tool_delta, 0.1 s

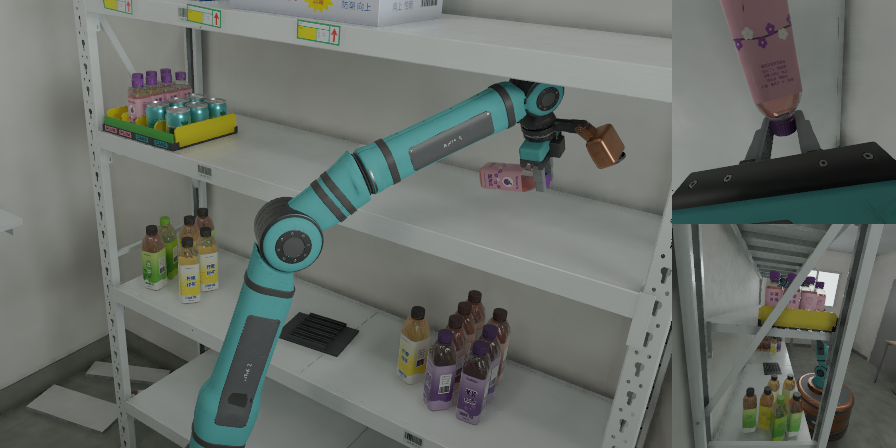R 466 450 1316, 32 91 27, 52 -41 75, 30. Base. Camera 1043, 2 40 92, 100 -5 0

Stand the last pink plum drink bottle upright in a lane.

R557537503490495496490 B500500500
